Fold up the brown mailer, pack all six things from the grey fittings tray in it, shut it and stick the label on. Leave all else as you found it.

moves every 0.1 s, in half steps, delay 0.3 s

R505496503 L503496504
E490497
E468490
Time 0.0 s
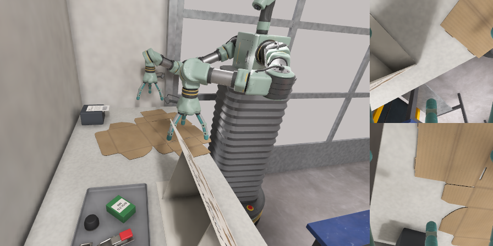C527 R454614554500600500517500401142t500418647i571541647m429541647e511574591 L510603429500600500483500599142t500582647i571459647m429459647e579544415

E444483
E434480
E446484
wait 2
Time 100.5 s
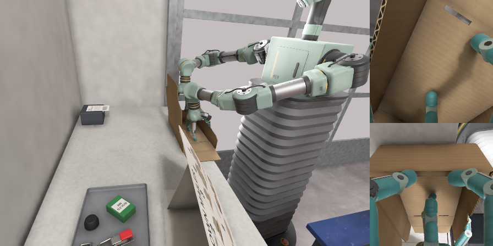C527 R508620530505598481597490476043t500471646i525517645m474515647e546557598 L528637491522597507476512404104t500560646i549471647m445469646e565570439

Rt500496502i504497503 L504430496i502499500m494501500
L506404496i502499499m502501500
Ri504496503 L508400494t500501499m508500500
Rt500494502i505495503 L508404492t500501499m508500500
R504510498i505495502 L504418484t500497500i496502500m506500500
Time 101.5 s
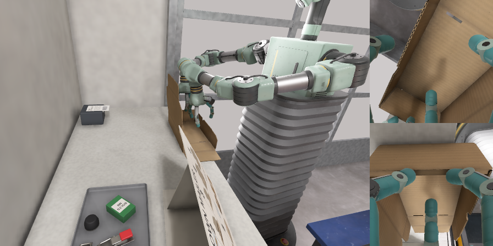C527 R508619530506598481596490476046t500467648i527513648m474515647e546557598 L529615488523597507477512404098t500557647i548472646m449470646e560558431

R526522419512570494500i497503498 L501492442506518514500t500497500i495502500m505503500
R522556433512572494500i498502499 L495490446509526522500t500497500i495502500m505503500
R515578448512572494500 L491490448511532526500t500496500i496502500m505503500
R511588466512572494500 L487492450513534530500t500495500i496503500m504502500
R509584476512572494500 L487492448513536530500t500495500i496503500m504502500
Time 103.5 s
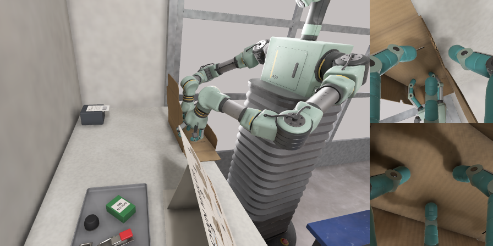C527 R512639511501600497528497404059t500463646i533519647m467519647e540578578 L511617448473587541410492456045t500532647i525486646m473484646e583569382

Rm500500499 L466530503513536532500t500495500i496502500m504502500
L470526511515536532500t500495500i496502500m504502500
L476526517513532530500t500495500i496502500m504502500
L480522520511526524500t500495500i496502500m504502500
L485520524508518518500t500495500i496503500m504503500
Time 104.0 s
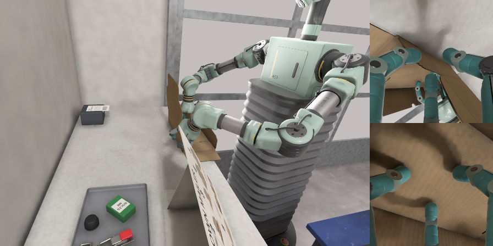C527 R512639511501600497528497404059t500463647i533519647m467519647e540578578 L504623446467576557406475478032t500524646i519489647m478487646e587576382

Rt500498501 L489516526504510510500t500495500i496503500m504503500
Rm500500501 L493514522t500495500i496503500m504503500
L498506516t500495500i495502500m504502500
Lt500495500i495502500m504502500
Lt500495500i495502500m504502500
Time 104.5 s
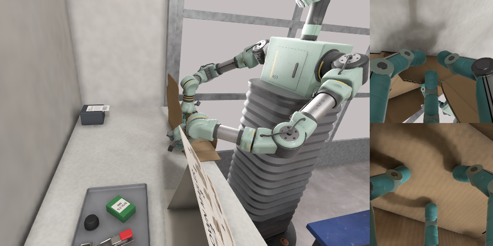C527 R512639511501600497528497404059t500463647i533519647m467519646e540578578 L500627451467567567407463490018t500516647i514492647m484491646e586582388

Lt500495500i495503500m504502500
Lt500495500i495503500m504503500
L502498500t500495500i495503500m504503500
L520498508502502500500m505503500
L544498519502504502500m505503500
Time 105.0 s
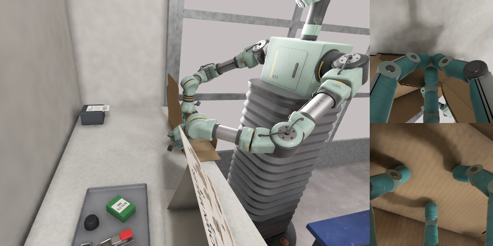C527 R512639511501600497528497404059t500463647i533519647m467519647e540578578 L500628452467567566408463491004t500509647i507495647m489494647e585582390

L563500526504506502500t500497498i496504497m503501498
L571500530502506502500t500494497i493505495m505502496
L565502532502510500500i493505496m505502497
Rt500498501 L555500537500512500500t500493497m506502497
L541500545490502494500
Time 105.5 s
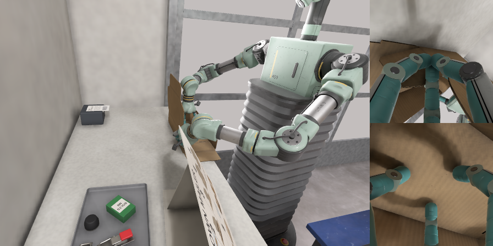C527 R512639511501600497528497404059t500463647i533519647m467519647e540578578 L506628455467566568408462492000t500507648i506496648m492497647e589584387

L531498557480484490500e484496516
L516496566488464494500t500495497i494504496e497522528
L506496572508450506500
L492498570524450517500
L480498562529456523500m505502497
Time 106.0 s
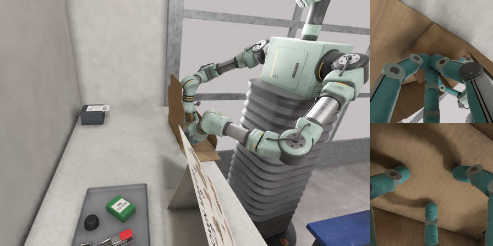C527 R513639511501600497528497404060t500462646i533519647m467519647e540578578 L516628463469571564407465494000t500506647i506496648m493496647e592586385

L469498549522466519500t500487492i483510488m515508490
Rt500498502 L465500537512474510500t500476484i471518474m528516477
L465500527504482504500t500468477i463523462m536520465
L470500517
L478500509t500470478
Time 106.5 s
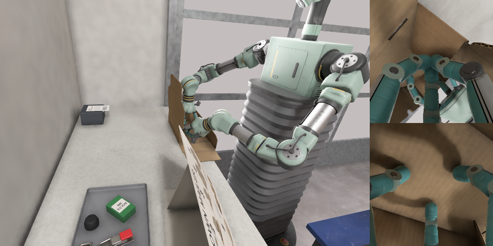C527 R513639511501600497528497404059t500462646i533519647m467519647e540578578 L512628476444558559417460462000t500505646i505495647m493496646e599599395

L486498502500500500500
L514496486496508498500t500475481i469521469m530518472
L545494469492518494500t500481487i475517478m524514481
Rt500497501 L555496445484534486500t500487491i482512486m517509488
R504512498 L550496427475548479500t500494495i490507492m509504494
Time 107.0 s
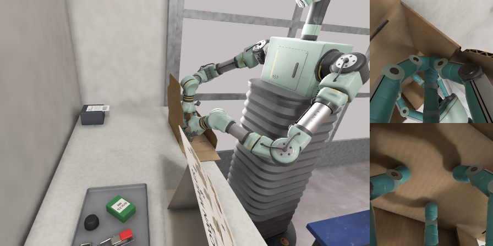C527 R512639511501600497528497404059t500463647i533519647m467519647e540578578 L507628479441557556419459457000t500504646i504495647m494496646e597602402

L524496417469556477500t500499498i497503497m502500498
L502496418465560477500i496503498m502500499
L491494440472546483500t500498499m503500499
L493492468484528490500i496503498
Rt500498501
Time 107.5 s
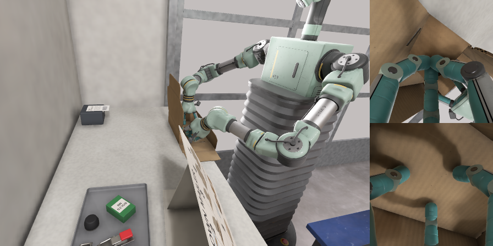C527 R513639511501600497528497404060t500462647i533519647m467519647e540578577 L516629467463571560408464486000t500506646i505495647m492495646e593590389

hold
hold
hold
hold
Rt500498501
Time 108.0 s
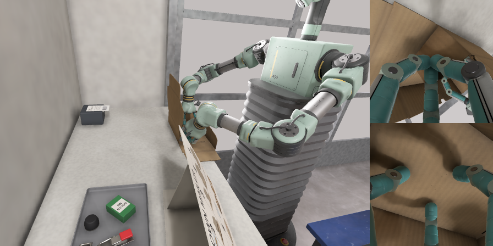C527 R512639511501600497528497404060t500462647i533519647m467519647e540578577 L515628461477579557405469505000t500507646i505495647m492495646e585579386

L500500500
hold
hold
L500498500
Li495503497m504501498
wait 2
R504514498502498500500 L526468489504498502500
R504514498506498502500e492500488 L555442477510494504500
R504514498e492498488 L587424472514492506500
L609428477516490508500
Rt500499501m500501500 L626442487516490508500
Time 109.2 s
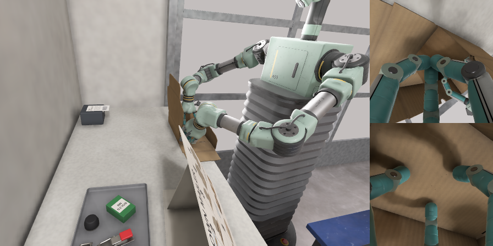C527 R512639511501600498528497404059t500463646i533519647m467519647e540578577 L515628461477578558405469504000t500507646i505495647m492495646e586579386

R502514502500498498500 L634460497516492508500
L636488513516492506500
Ri499501501m500502501 L627512525516492508500
L603544539518492506500
Rt500500501i499502501 L573566546518492508500
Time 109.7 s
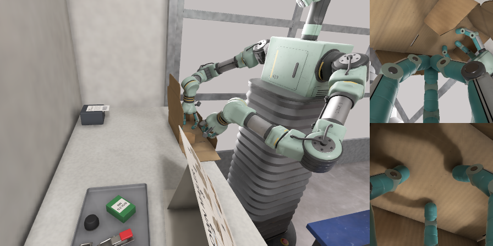C527 R513639511500600500528500404060t500462647i533518646m467518646e538577576 L536615457469571563407464495000t500507646i505495647m492495646e603580370

L537576547516490508500
Rm500503501 L507572540514492506500
L471548525506506502500
Rt500499500 L442524509496522498500
L424504498490528496500
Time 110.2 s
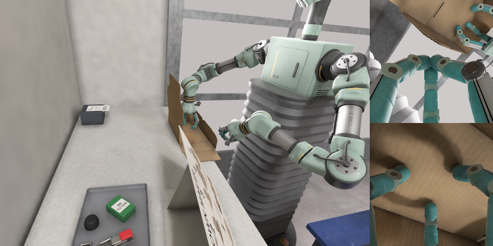C527 R512639511500600500528500404059t500462647i533518647m467518646e538577576 L555623463461561569410460485000t500507646i505495647m492495646e623593370

L420498494486528494500e388442503
Rm500503501 L428496500484526494500
Rm500503501 L434494508480526492500
Ri498502501 L441492523478524491500
L445492533480524494500
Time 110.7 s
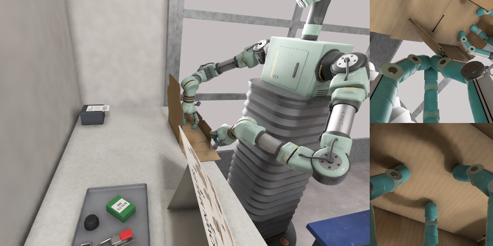C527 R512639511500600500528500404059t500462647i533518647m468518646e538577576 L545629466469562572408461495000t500506646i505494647m492495646e613592374

Rt500500499 L453496547494524498500
L461498557510526502500
L476500563516526502500
Rm500504501 L488498566512526502500t500493496i490507493m510505495
Rt500500501i497503501 L503498558506524502500t500482489i477515482m522512484
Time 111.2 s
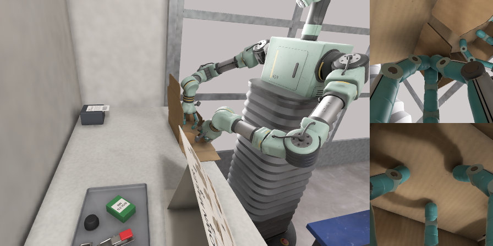C527 R512639511501600500528500404059t500462647i533518647m468518646e538577576 L534629470485572568408465516000t500506646i505494647m492495646e592582381

Rm499504502 L509498548502520502500t500472480i466521467m533519470
L511498532t500470478i464522463m534519466
L510498518m534519467
Ri496502500 L500498486500492500500t500472479m534520467
Rm499504501 L493498456498482500500t500474481i467521468m531518471
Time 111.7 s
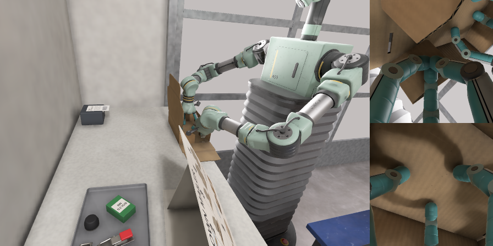C527 R512639511501600499528499404059t500463646i533519647m468518646e538577577 L531629483497567575412463529000t500504645i504495646m494496645e585583392

L498498428492474500500t500480486i473517476m526514479
Rm498504501 L510498416484470498500t500486491i480513485m519510487
L530496425476468495500t500493495i488508491m511505493
Rt500499500 L544496439472470493500t500499499i496504498m503501499
L537496463478478495500t500500499i497503498m502500499
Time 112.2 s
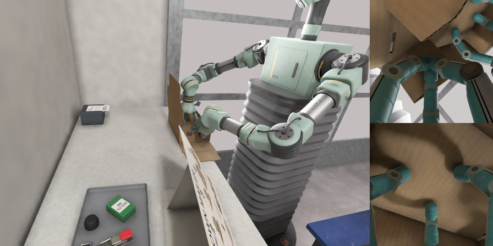C527 R512639511500600499528499404059t500463647i533519647m468519647e538577577 L531629480493568573411463525000t500504645i504495646m494496645e587583389

Ri495502500 L522498481t500499499i497503498m502501499
Rt500499500 L508498492494496498500
hold
hold
hold
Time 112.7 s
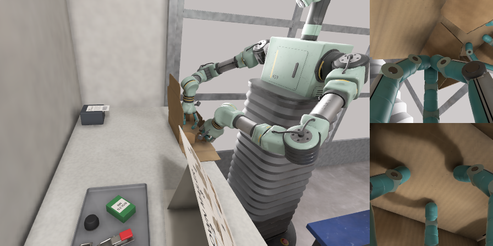C527 R512639511500600499528499404059t500463646i533519646m468519646e538577577 L537629468482578560406468514000t500507646i505495647m492495646e592579379

L514484480502498502500t500501500i499501499m500499500
Rt500499501 L527470459504494502500t500515502i513493501m488492502
Ri495501501m498505502 L542462439506490502500t500526501i527485501m475484501
Rt500498501 L552466433506490502500t500528500i530483500m473484500
Rm497504502 L560476431506490502500t500523499i522488499
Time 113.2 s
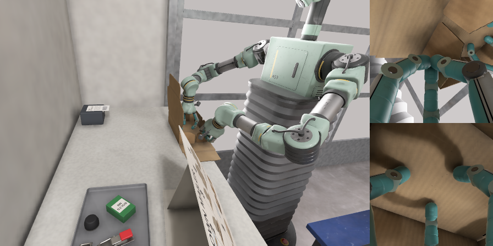C527 R512639511500600499528499404059t500463646i533519646m468519646e538577577 L537628467483579559406469514000t500507646i506495647m492495646e592579378

L564490432506490502500
Ri496501500 L568508436508490502500t500506500i504499499
L567524442508490502500t500501500m499500500
Rm497505501 L563542454508490502500i500501500
L553556467506490502500t500499500i499501500m501501500
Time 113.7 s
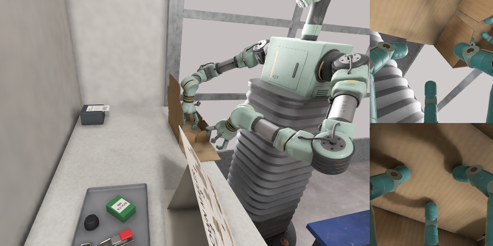C527 R512639511500600499528499404059t500462647i532519647m468518647e538577577 L547623454477576561406467506066t500541646i535478647m465479647e607577365

L534566483506490502500
Rm497506502 L520566496506490502500t500499500m501501500
L504558508506490502500
Ri497501500 L492544514506490502500
Rt500499500 L472526517
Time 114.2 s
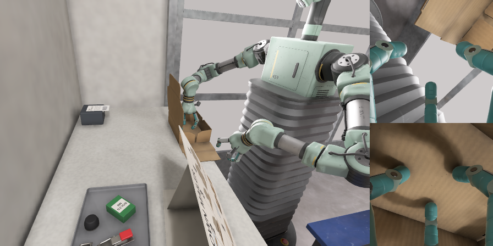C527 R512639511500600500528500404059t500462647i532519647m468518646e538577576 L558631445471572563406465497067t500542646i536479647m464479647e625580359

L451508521
Rm496507502 L437498522
L433490524498500500500e433500524
L449472523490500496500
L468454519480500490500
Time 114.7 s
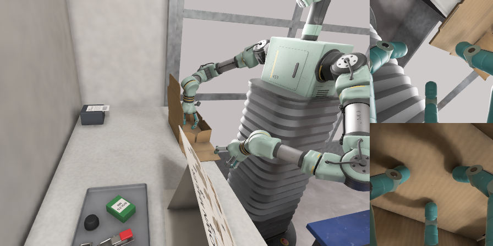C527 R512639511500600499528499404059t500462647i532519646m468518647e538577576 L556640447467570564407464491066t500541646i536479647m465479647e627587363

L480434518482502492500
L482422520488504494500
Ri498501500 L477414525494508498500
Rm496508501 L471410535498512500500i499501500
L465414543502514500500
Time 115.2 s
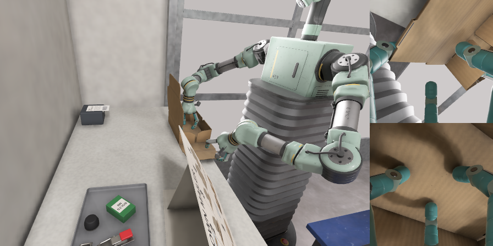C527 R512639511500600499528499404059t500462647i532519646m468518647e538577577 L546634451470575559406467494067t500541646i536479647m465479647e613584367

Ri498501501m495508502 L461420551504516502500
L459430557506518502500i497503499
Rm495507502 L458440563508518504500
L462452567512518504500i497504499
L468464567512516504500i497503500
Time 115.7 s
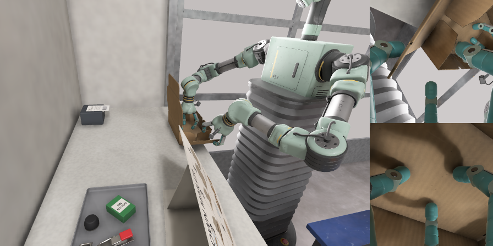C527 R512639511500600500528500404059t500462646i532519646m468519646e538577577 L540617458475576560405468501068t500541646i537478647m465479647e600576369

L474474565512512504500i497503500
Rt500499501 L478480565512506504500
L478486563514498500500
L476492561516490492500i499502500
Ri499500501 L471502555517476478500
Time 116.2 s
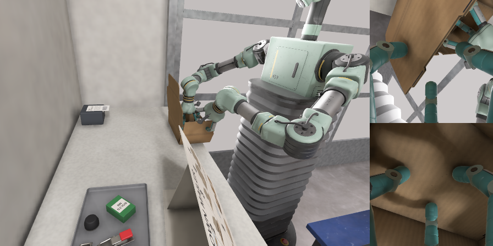C527 R512639511500600499528499404059t500462646i532519646m468519646e538577577 L533608471480571567407465510066t500541646i535480646m465479647e589573378

L467514547517462460500
Rm494507502 L465522531521450447500
L466528513526442437500
L472528487532440435500
L481524464538442435500
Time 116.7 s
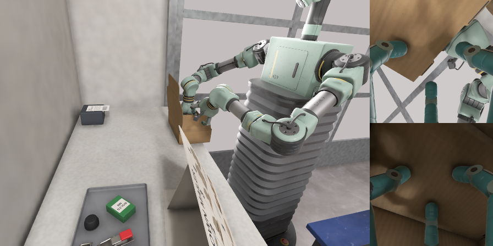C527 R512639511500600500528500404059t500463647i532519647m468519647e538577576 L528607483480566572404473498067t500541646i536480647m465479647e584578387

L493522444543450443500
Rt500498500m494506502 L502524434547460453500i502499501
L510530434543470467500i504499501
L511536440535480477500t500501500i507498501m499500500
Rm494506502 L511540456520488486500i507498501
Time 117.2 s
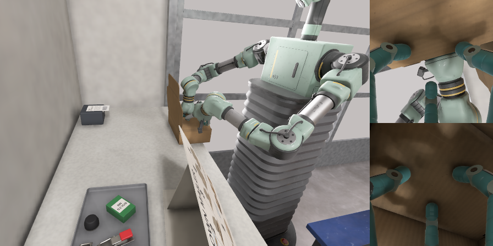C527 R512639511500600500528499404059t500463647i532519647m468520647e538577576 L522611481479559578411521460063t500541646i531482646m465479647e589587391

Ri500501500 L509540472502494490500t500504501i507497501m498499500
Rt500499500 L506536492472498489500i503498500m498499500
L502532506450500485500t500502500
L500520510452500487500i499500500
Li499500500
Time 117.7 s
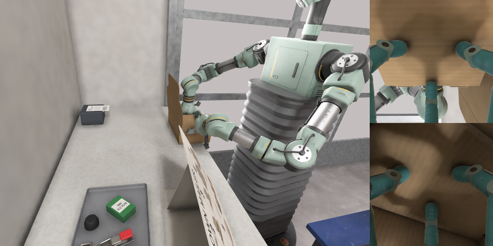C527 R512639511500600499528499404059t500462647i532519647m467519647e538577577 L524617471476546586423544455069t500542646i537479647m464479647e600596388

L500506500m501500500
Ri500500501m494505502
hold
Ri501500501 Lm503501500
Rt500500501 L500502504490500496500t500501500i501499500m502501500
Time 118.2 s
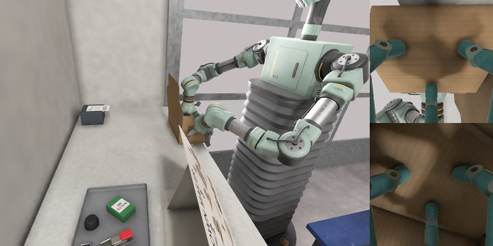C527 R512639511500600499528499404059t500462646i532519646m468519647e538577577 L524622471480566572426537445073t500544647i538478647m460477647e593589388

L498508508474500491500
L498512512458500487500
Rm494505501 L496516516448500485500
L496518516440500483500t500497500i496502499m504502499
L496522516432500480500t500489498i486508497m514508497
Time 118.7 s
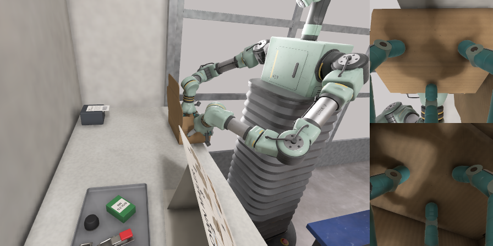C527 R512639511500600499528499404059t500462647i532519646m468519647e538577577 L524623471481570569426536443074t500545647i538478647m460477647e591587388

L496524512432498480500t500481496i476514493m524513494
L498528508440498485500t500476493i472517489m530517490
Rt500500499 L498528504452500487500t500489497i485508495m517510495
Rm494504502 L500530504462500489500t500500501i497499500m505503499
Ri502500501 L500528504468500491500t500505502i503495502m500500501
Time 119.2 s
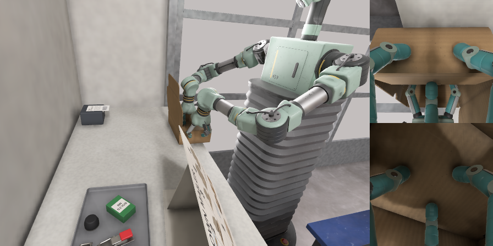C527 R512639511500600500528500404059t500462647i532519646m467519646e538577576 L524628474491593535429519432054t500535645i529484645m468482645e574573399

L500530502472500491500t500506503i507493504m495498503
Rt500500501 L500526500478500493500t500504503i508491505m494497504
Rm494504502 L502520498484500496500t500502502i501496503m499500502
L502514496490500498500t500491498i488505497m512507496
L504510494t500479491i473515486m527516486
